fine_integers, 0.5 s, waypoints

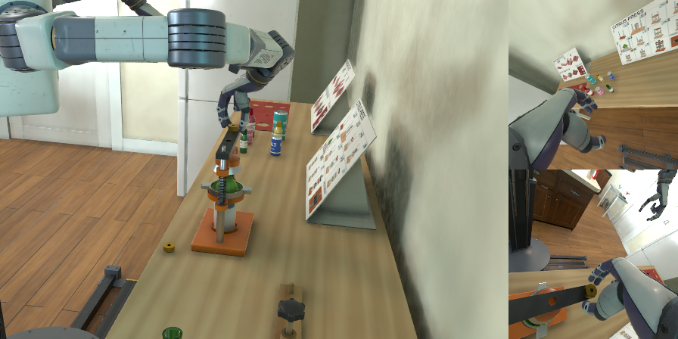R 523 -173 272, 0 -1 -100, -32 95 0, 38, tips 14 20 124, 23 73 125, 6 73 125, -10 41 62, -21 39 58. L 471 328 383, 0 1 -100, -100 0 0, 52, tips 15 -13 124, 24 -80 125, 7 -80 125, -10 -40 66, -21 -39 60. Base. Camera 35 -1243 636, 43 82 -38, 90 -44 7
52323,-17327,27246,5114,-30955,73,3832,1443,1984,12437,2340,7299,12528,617,7332,12478,-962,4051,6223,-2125,3933,5759,47083,32771,38272,-22147,22183,16,5227,1473,-1278,12444,2380,-7996,12538,656,-8014,12526,-974,-4016,6570,-2100,-3865,5987,0,0,0

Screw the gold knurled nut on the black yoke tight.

52353,-17182,27226,20706,-23596,-72,3821,1451,1991,12440,2343,7364,12533,625,7347,12475,-959,4044,6494,-2072,3879,5960,47067,32817,38273,-22151,22188,-2,5254,1471,-1294,12445,2425,-7988,12537,653,-8020,12522,-979,-4013,6554,-2070,-3859,5995,2,9,-1
